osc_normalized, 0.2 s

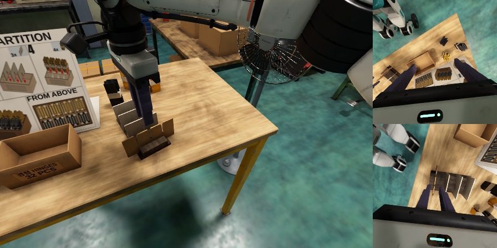R 473 83 128, 0 0 -100, 84 54 0, 28. L 376 462 256, 0 0 -100, 0 100 0, 128. Base. Head -3 45. Camera 151 -4 415, 71 -4 -71, -5 -100 0

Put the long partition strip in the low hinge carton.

[0.000, 0.000, -0.013, 0.000, 0.000, 0.000, 0.56, 0.000, 0.000, 0.000, 0.000, 0.000, 0.000, -1.00, 0.000, 0.000, 0.000, 0.000, 0.000]
